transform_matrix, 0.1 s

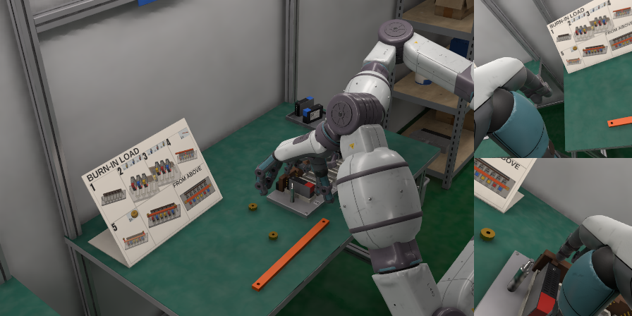R 687 -74 82, 20 -6 -98, 92 -33 21, 72, tips 21 -4 153, 22 122 155, 9 54 92. L 567 438 417, 0 0 -100, -100 0 0, 119, tips 21 14 152, 30 -130 154, 6 -130 154. Base. Camera 289 1453 1176, 32 -78 -54, -93 -36 -3
right matrix: 0.331 0.923 0.197 0.687 0.943 -0.326 -0.060 -0.074 0.009 0.205 -0.979 0.082; gripper: 0.072; thumb: 0.021 -0.004 0.153; index: 0.022 0.122 0.155; middle: 0.009 0.054 0.092
left matrix: 0.000 -1.000 -0.002 0.567 -1.000 0.000 -0.001 0.438 0.001 0.002 -1.000 0.417; gripper: 0.119; thumb: 0.021 0.014 0.152; index: 0.030 -0.130 0.154; middle: 0.006 -0.130 0.154
base: 0.000 0.000 0.000

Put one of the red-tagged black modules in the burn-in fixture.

right matrix: 0.380 0.904 0.193 0.692 0.925 -0.374 -0.070 -0.101 0.009 0.205 -0.979 0.104; gripper: 0.076; thumb: 0.021 -0.008 0.153; index: 0.021 0.124 0.155; middle: 0.009 0.055 0.093
left matrix: 0.000 -1.000 -0.001 0.566 -1.000 0.000 0.000 0.438 0.000 0.001 -1.000 0.418
